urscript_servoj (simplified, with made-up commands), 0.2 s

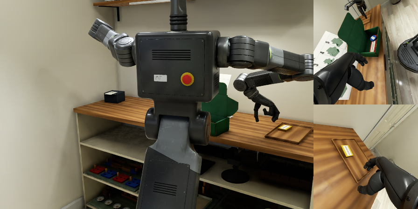R joints 71 47 -98 108 46 -107 144, 413 -309 912, 1 -7 -100, 19 -98 7, 60, tips 15 9 125, 24 84 126, 6 85 125, -10 40 66, -22 40 59. L joints 117 51 -142 102 -47 36 123, 431 238 996, -3 10 -99, -26 96 10, 62, tips 15 -8 125, 24 -86 126, 6 -86 125, -10 -41 66, -21 -39 60. Torso joints 391. Base. Camera -1100 -349 1367, 90 37 -25, 37 -93 -3
right: servoj([1.2426, 0.8207, -1.7158, 1.8849, 0.8071, -1.8680, 2.5062])
right: rq_move(95)
right: set_thumb([0.015, 0.009, 0.125])
right: set_index([0.024, 0.084, 0.126])
right: set_middle([0.006, 0.085, 0.125])
right: set_ring([-0.010, 0.040, 0.066])
right: set_little([-0.022, 0.040, 0.059])
left: servoj([2.0494, 0.8953, -2.4763, 1.7737, -0.8165, 0.6306, 2.1453])
left: rq_move(89)
left: set_thumb([0.015, -0.008, 0.125])
left: set_index([0.024, -0.086, 0.126])
left: set_middle([0.006, -0.086, 0.125])
left: set_ring([-0.010, -0.041, 0.066])
left: set_little([-0.021, -0.039, 0.060])
set_torso([0.391])
set_base([0.000, 0.000, 0.0000])

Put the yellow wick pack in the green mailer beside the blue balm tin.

right: servoj([1.2457, 0.7984, -1.6792, 1.6858, 0.8796, -1.8286, 2.5066])
right: set_index([0.024, 0.085, 0.125])
right: set_little([-0.021, 0.039, 0.058])
left: servoj([2.0471, 0.8950, -2.4757, 1.7723, -0.8160, 0.6303, 2.1439])
left: rq_move(88)
left: set_index([0.024, -0.085, 0.126])
left: set_little([-0.021, -0.039, 0.059])
